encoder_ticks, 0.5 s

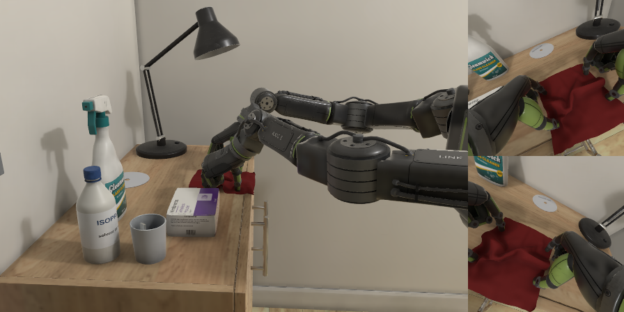R joints 61 60 -49 83 72 -64 24, 584 -377 15, 2 22 -97, 100 -5 0, 43, tips 15 4 125, 15 82 126, 6 43 74, -10 40 66, -21 39 59. L joints 85 -19 -86 45 55 -59 76, 581 -245 15, -1 -34 -94, -100 4 0, 44, tips 17 -6 126, 16 -85 127, 6 -45 63, -10 -43 56, -22 -42 51. Torso joints 207. Camera 484 678 405, 6 -95 -32, -100 -7 0
2739,2736,1488,2996,2868,1325,2316,43,15,4,125,15,82,126,6,43,74,-10,40,66,-21,39,59,3021,1831,1064,2562,2677,1382,2917,44,17,-6,126,16,-85,127,6,-45,63,-10,-43,56,-22,-42,51,207

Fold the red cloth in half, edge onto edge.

2736,2735,1486,2995,2866,1329,2316,41,15,2,125,15,73,126,6,43,74,-10,40,66,-21,39,60,3019,1831,1062,2563,2675,1382,2918,38,16,-10,126,16,-81,126,6,-44,63,-11,-42,56,-21,-42,51,207
